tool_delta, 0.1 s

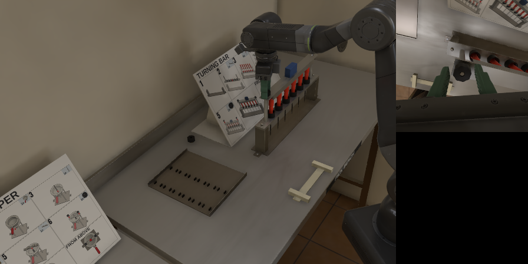R 162 727 1182, 0 100 0, 31 0 95, 42. Base. Camera 962, -5 59 80, 100 9 0

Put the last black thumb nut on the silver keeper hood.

R505497481500498492500 B500500500
